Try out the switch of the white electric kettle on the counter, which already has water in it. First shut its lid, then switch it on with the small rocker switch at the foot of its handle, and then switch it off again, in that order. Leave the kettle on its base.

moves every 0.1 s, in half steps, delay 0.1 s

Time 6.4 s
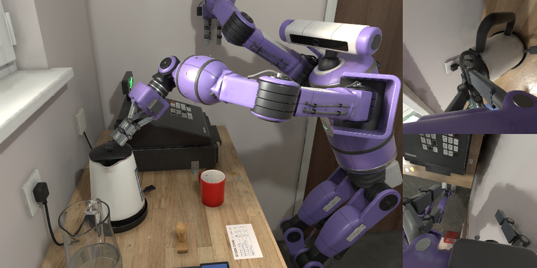C525 R512552604500600500490500600128e534530533 L442596449438567459556574537000e543556418

L500518500e499500501
hold
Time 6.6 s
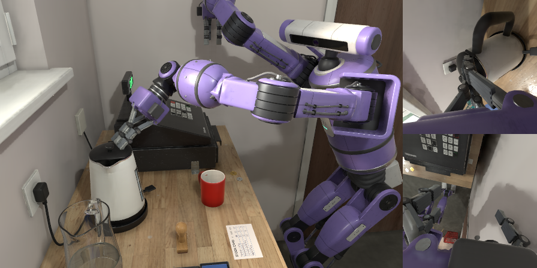C525 R512552604500600500490500599128e534530533 L442598449437566459555575537000e543557417

hold
hold
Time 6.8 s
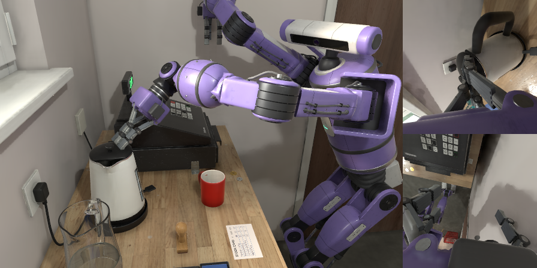C525 R512552604500600500490500600128e534530533 L442598449437566459555575537000e543557418

hold
L513498510
